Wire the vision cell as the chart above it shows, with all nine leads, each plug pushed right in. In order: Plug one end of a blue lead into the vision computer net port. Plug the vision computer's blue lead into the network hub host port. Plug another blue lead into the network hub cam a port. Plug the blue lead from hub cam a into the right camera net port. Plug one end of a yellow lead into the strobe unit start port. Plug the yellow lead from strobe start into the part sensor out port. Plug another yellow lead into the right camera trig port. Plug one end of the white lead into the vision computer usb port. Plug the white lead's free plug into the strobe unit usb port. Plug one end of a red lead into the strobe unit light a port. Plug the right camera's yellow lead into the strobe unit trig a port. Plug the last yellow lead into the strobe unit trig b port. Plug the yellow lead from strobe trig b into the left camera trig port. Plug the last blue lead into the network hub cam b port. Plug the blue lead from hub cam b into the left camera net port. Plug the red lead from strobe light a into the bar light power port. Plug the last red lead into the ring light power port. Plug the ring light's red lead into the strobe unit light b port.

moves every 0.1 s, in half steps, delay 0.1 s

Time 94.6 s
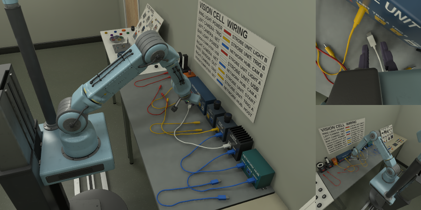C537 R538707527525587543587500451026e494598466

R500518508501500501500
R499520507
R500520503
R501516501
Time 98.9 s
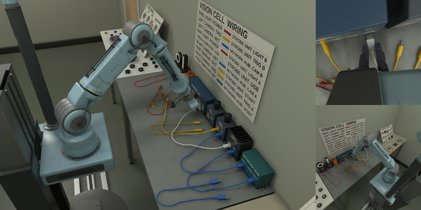C537 R549707514549586514528500404015e480596490

R506500500503500503500
R506500500
R506500503
R506500503
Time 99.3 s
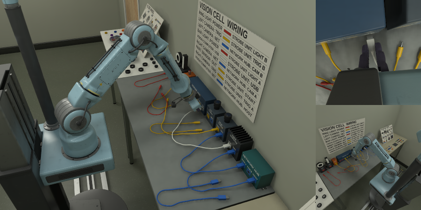C537 R550707514548587515528501404015e481596489

R507500501
R507500501
R508500503
R511500503
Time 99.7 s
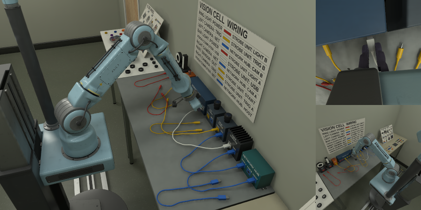C537 R550707514547587515528501404015e481596490

R511500503
R514500503
R516500502
R514500503
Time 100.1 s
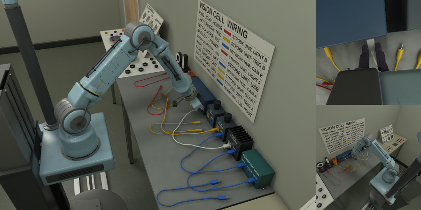C537 R552706515547587515528501404015e481597491

R511500503
hold
hold
R507500501
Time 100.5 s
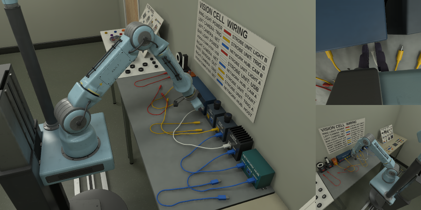C537 R552706515547587515528501404015e481597491

R503500500
R500500500
R499500499
hold
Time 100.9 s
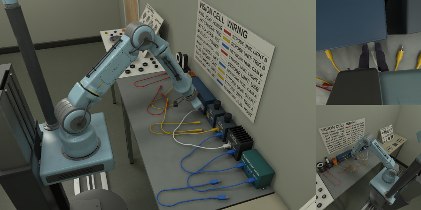C537 R552707515548586515528501404015e482597490

hold
R499500499499500501514
R499500499499500501506
hold
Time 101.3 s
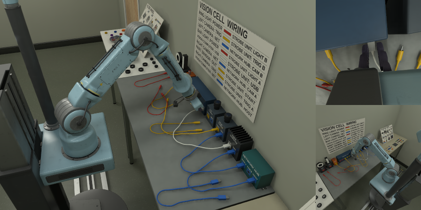C537 R552707515547587515529501404021e481597491

R500500500
hold
hold
R499496499
R496492499
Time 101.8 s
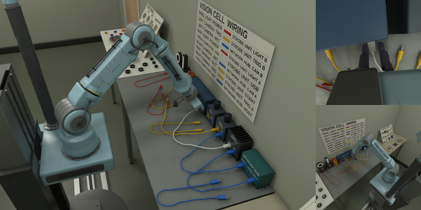C537 R552707515547587515529501404021e481597491

R493482499
R492476500
R486476506500498500500
R482480510500494500500
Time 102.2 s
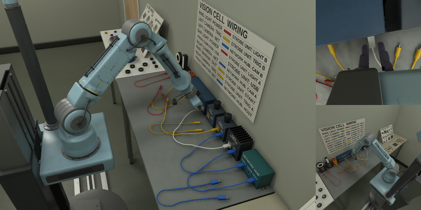C537 R550703515547587515529501404021e479594491

R483486511499486501500
R487494513496478501500
R484500515496474501500
R480500520496474501500
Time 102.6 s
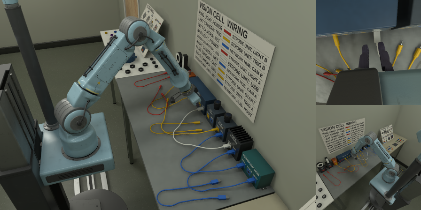C537 R547700518545587519540499408021e477591489

R477502520496474501500
R474504522496472504500
R477502520496472504500
R477500522496472501500
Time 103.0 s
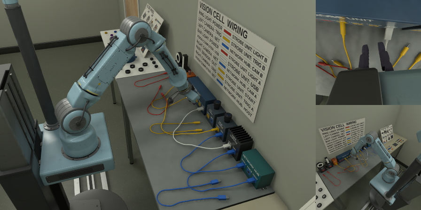C537 R542701522538589525558497419021e478591485

R476502521496472501500
R476502521496474501500
R476502521497474503500e501500499
R474502520497472503500
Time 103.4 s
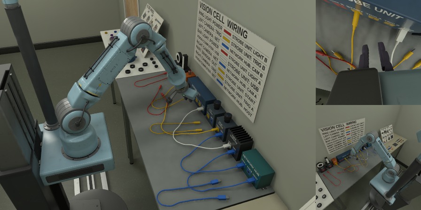C537 R536701527532590529574495432021e479590483

R474502520496472501500
R477502520496474501500
R476502521496474501500
R476504518494472503500
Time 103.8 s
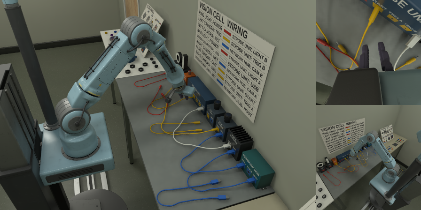C537 R531701531524592532586495449021e480590483

R474504520494472503500
R474502520497472503500
R474500520497472503500
R477500520496474501500
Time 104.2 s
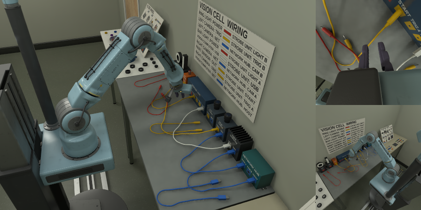C537 R525702536514593533596495472021e481591483

R479502521496474501500
R477502520496472501500
R476502518494472503500
R474500520496474504500
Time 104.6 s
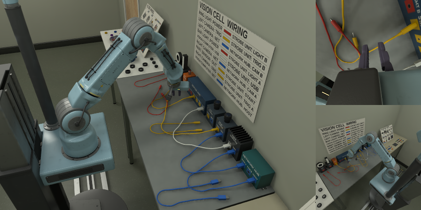C537 R521702540508594532599495490021e481592484

R476502518497474503500
R474504517496472501500
R474502520496472501500
R477500520496474501500
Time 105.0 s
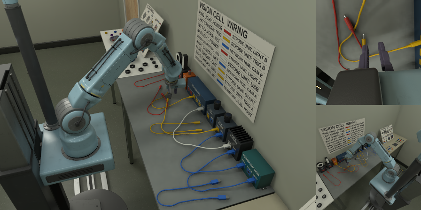C537 R515703544499595530599497511021e481593485

R482500515496474501500
R484502513496472501500
R486504511497474503500
R484506513497480503500
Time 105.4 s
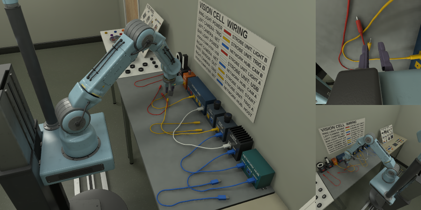C537 R511703548493596526595499531021e482595487

R479510518499488501500
R470514524
R472516522
R479514515
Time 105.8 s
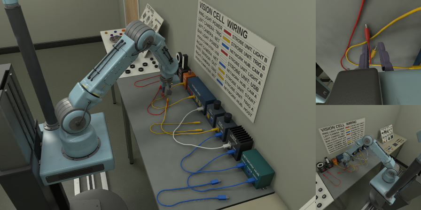C537 R505706552490596524593500538021e481598492

R489510508
R493508507
hold
hold
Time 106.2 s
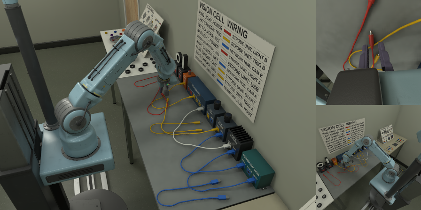C537 R503708554490596524593500538021e481598493

hold
R499500501
R499502504499502499503
R497506508499504499503
R497508511500506500495
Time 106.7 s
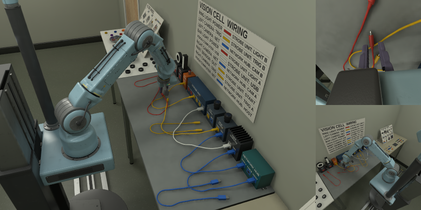C537 R503708554490597524593500537023e481598494

R497510511500508500500
R496510513500508500500
R494514511500506500500
R497516508499504499500
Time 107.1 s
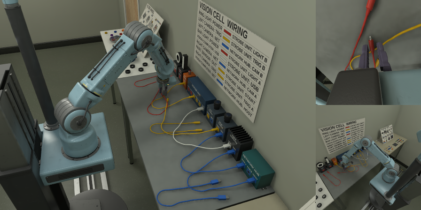C537 R502710557492597525595500532018e480600497

R499518504
R499516499
R503512492
R504504490
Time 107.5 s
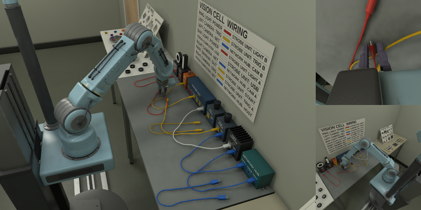C537 R502714558493597524595500530018e480602499

R503502492
hold
R500500497
R501500499500500500482
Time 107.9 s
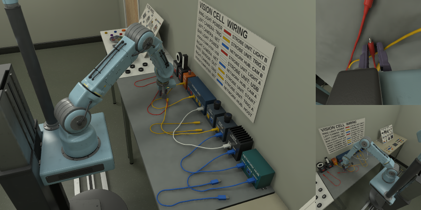C537 R503714556493597524595500530018e481602498

hold
R500500500
hold
hold
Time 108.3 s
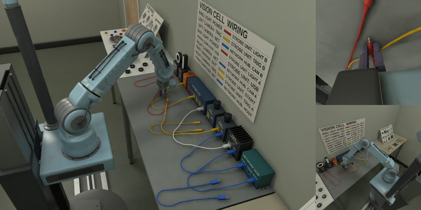C537 R503714556493597524595500530011e481602498

hold
hold
hold
R500496500
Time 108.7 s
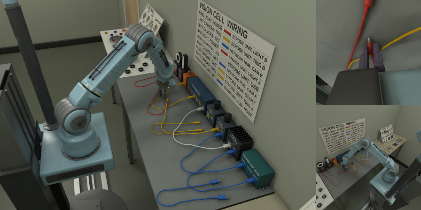C537 R503714556493597524595500530010e481602498

R500492500501502501500
R501486499503504500500
R503478500503506500500
R503468500504506501500
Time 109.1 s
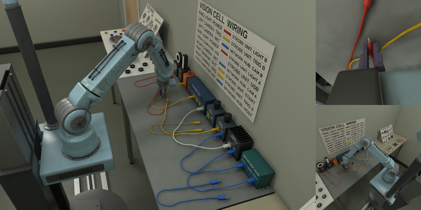C537 R503712556493596525596499528010e480601497

R506466497504508501500
R514464494506512503500
R520468494506514503500
R523480494504520501500
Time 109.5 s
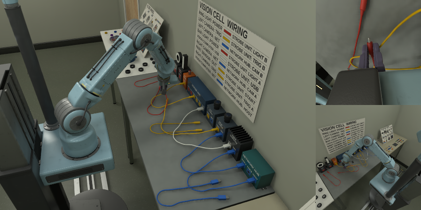C537 R506704555494595530598500520010e480596492

R521490496503526500500
R523498497501528499500
R525500494501528499500
R528498495503526497500
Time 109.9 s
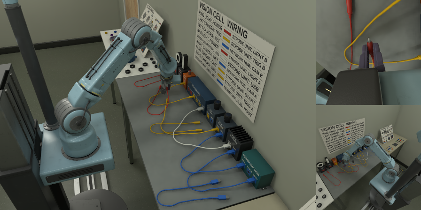C537 R511702554501595532600500499010e478594492

R531498492503528497500
R530500493503528500500
R531500495503528500500
R530500496503528500500
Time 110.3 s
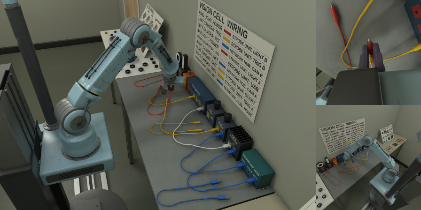C537 R518702552508594534598499478010e478594493

R528500497501528499500
R527502496501526499500
R525502497503528500500
R524504499503528500500
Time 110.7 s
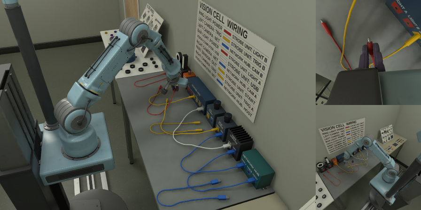C537 R523702552515593533592499461010e477595495

R521504502501526499500
R518504502501528499500
R517504503501528499500
R516504507501528499500
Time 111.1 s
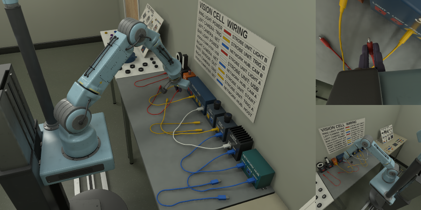C537 R527703552522593531582500442010e474596499

R516506507500528500500
R514506509499528499500
R513506510499528499500
R510506513501528499500
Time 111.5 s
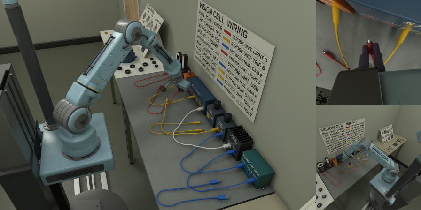C537 R531704554528593525568499426010e470599506

R510508510501528499500
R510508510500528500500
R507508513500528500500
R507508513500528497500
